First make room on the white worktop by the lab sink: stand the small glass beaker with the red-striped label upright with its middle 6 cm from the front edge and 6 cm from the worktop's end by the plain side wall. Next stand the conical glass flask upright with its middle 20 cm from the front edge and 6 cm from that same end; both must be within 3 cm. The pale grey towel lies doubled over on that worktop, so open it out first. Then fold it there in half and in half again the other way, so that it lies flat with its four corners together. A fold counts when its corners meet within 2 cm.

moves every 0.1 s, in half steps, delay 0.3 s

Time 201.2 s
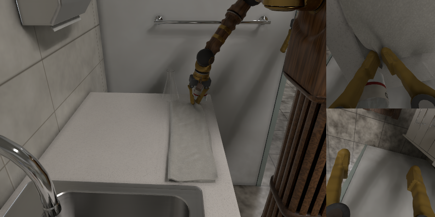C528 R641576509500600499400500507100e702479493 L535632502486599510401487492004e586518508

L514514486
L513510488
L513506490500500498520
L517500494
L523494493500500498520
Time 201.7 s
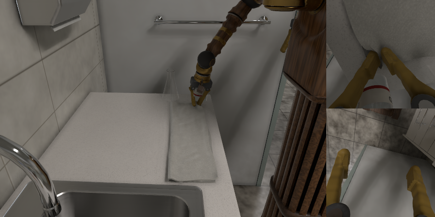C528 R641576509500600499400500507100e702479493 L537634501488599510401488492004e587520508

L522484495
L517476494500498498510
L507466491498492498500
L499460488498482496500
L490456487495472495500
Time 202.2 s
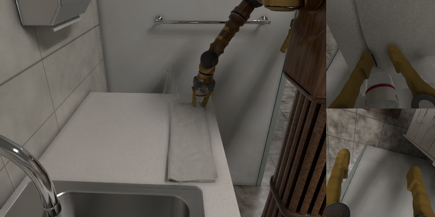C528 R641576509500600499400500507100e702479493 L540633501488599510401489492031e589519507

L484458488493462495500
L485468490495454495500e429430499
L487480490495450495500
L491490489498450496500
L493496491498450496500
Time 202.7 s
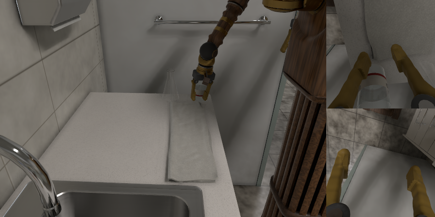C528 R641576509500600499400500507100e702479493 L539625500489599506403491476038e585509508

L493498491498450496500
L491500491498450496500
L491500489498450496500
L493502489498450498500
L493502491498450498500
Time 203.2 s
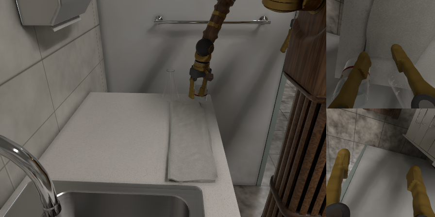C528 R641576509500600499400500507100e702479493 L536622501490600501418492444038e573500507

L493502493498452498500
L491502495500452498500
L489502495500450498500
L489502495502450498500
L490502497502450498500
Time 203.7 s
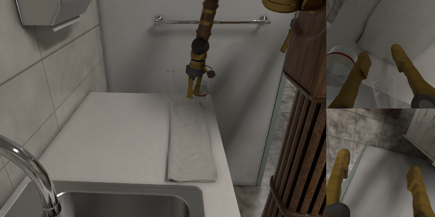C528 R641576509500600499400500507100e702479493 L532622502492600496442492419038e556494502

L492502499502454500500
L492504501500456500500
L491512505500458500500e448534472
L489518507498460500500
L491516505498472500500
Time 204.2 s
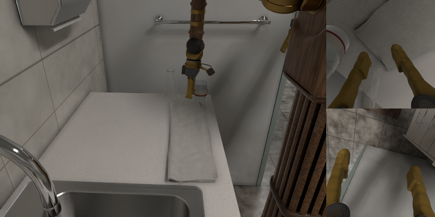C528 R641576509500600499400500507100e702479493 L529622503494600494473493404038e538492493

hold
hold
hold
hold
hold
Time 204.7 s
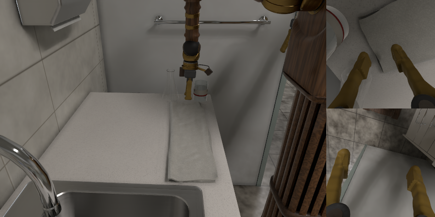C528 R641576509500600499400500507100e702479493 L527625505496600492494492401038e531495489

hold
L504516500500498500500
L506530501496496500500
L506542503496494500500
L504544503496494500500
L504540501
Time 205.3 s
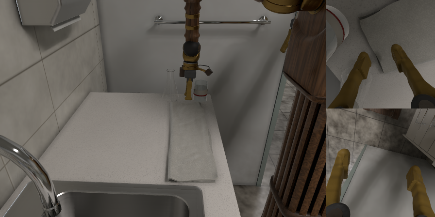C528 R641576509500600500400500507100e702479493 L528626505496600492495492400038e531496489

L504534498
L503522492
L500512486500502500488
L500506482
L502502480500502502479
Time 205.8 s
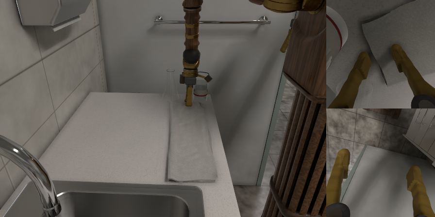C528 R641576509500600500400500507100e702479493 L528635506496599489498489401038e531505491

L502502480
L502502484502500502492
L502504486500500500493
L501504488
L501504488
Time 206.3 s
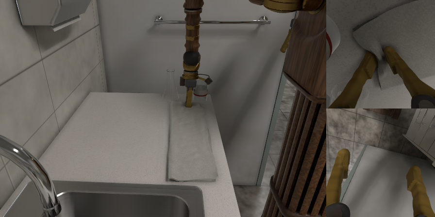C528 R641576509500600500400500507100e702479493 L528636504496599489498489401011e532506492

L501500488
L501490488
L501478490
L501460492
L501448492
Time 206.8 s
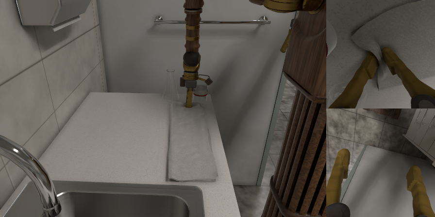C528 R641576509500600499400500507100e702479493 L528636502496599489498488401007e532506492

L501456494e491476489
Le491492491
hold
hold
hold
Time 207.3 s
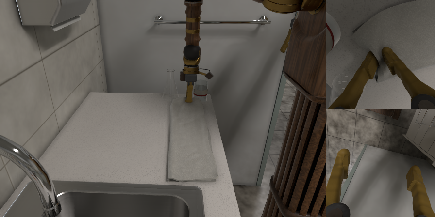C528 R641576509500600499400500507100e702479493 L528628501496599489498489401007e532499491

hold
L503478492500500500500
L502458486500500498500
L502438466500500496500
L499428444499500494500
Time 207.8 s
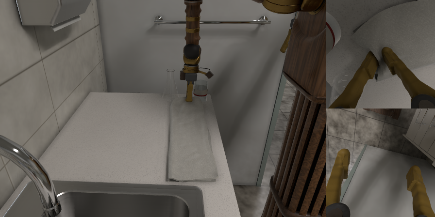C528 R641576509500600499400500507100e702479492 L528628501496599489498489401007e532498490

L496424418501502492500e467438446
L495424398501502492500e466434436
L493430382501502492500
L494438374501502492500
L493450366499502494500
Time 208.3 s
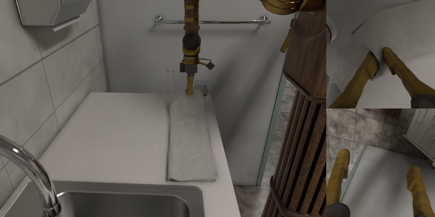C528 R641576509500600499400500507100e702479493 L528615493500599489497489401007e529487484

L495464362498502496500
L494476358496502497500
L494484356494502499500e510508519
L494492356e508528531
L494500358496500499500e503546538
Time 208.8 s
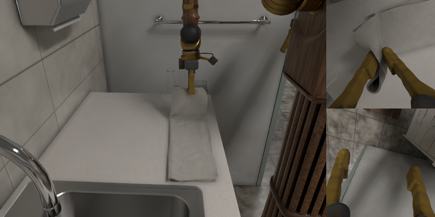C528 R641576509500600499400500507100e702479493 L526604468505599490496490401007e526474473

L495514364496500500500e490570533
L496526368496502502500e481586529
L494542374497504504500e472602518
L493554380497504506500
L492564388497504508500
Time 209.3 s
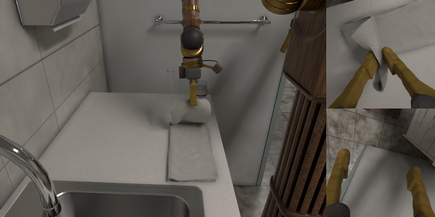C528 R641576509500600499400500507100e702479493 L525603440505599487495487401007e526481478

L493568394499502508500
L494568404499502508500
L496564416499502508500
L496556432499502508500
L498546448499502508500
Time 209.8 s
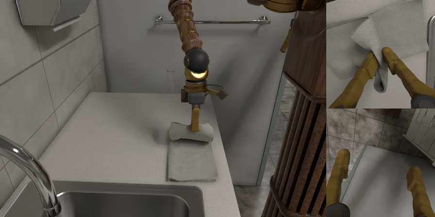C528 R641576509500600499400500507100e702479493 L524615417501599485493485401007e515505474

L498530468
hold
hold
hold
hold
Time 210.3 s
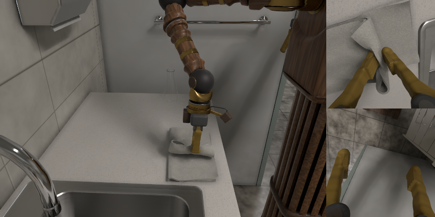C528 R641576509500600499400500507100e702479493 L523625406495599485493485401007e507518460

hold
hold
L502504498
hold
hold
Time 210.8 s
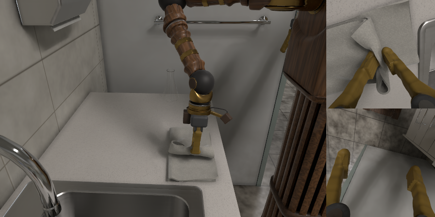C528 R641576509500600499400500507100e702479493 L523625406495599485493484401007e507519459

hold
L500502496
hold
hold
L499502490514500498500
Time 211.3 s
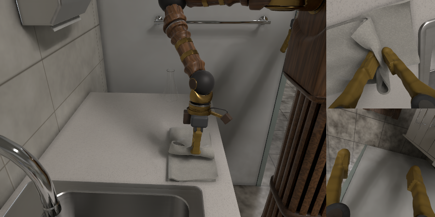C528 R641576509500600499400500507100e702479493 L523625406495599485493484401007e507519459

L498502484528500499500
L497504478542500497500
L499504476548500496500
L499504476550500496500
L499504478550500496500
